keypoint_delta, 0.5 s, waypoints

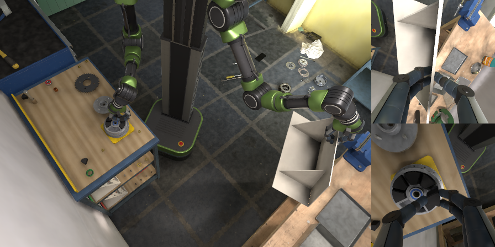R -268 1209 624, 2 100 1, 94 -2 33, 21, tips 0 -19 145, 12 19 147, -12 19 147. L 645 832 367, 21 97 -9, 89 -23 -39, 0, tips 0 6 145, 12 -7 146, -12 -8 146. Base. Camera 2176, 6 89 45, 100 -7 0

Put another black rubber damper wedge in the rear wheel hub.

R499517501515499505487500496t500512495i500490497m500490496 L500499500t500478487i500521488m500521488 B500500500
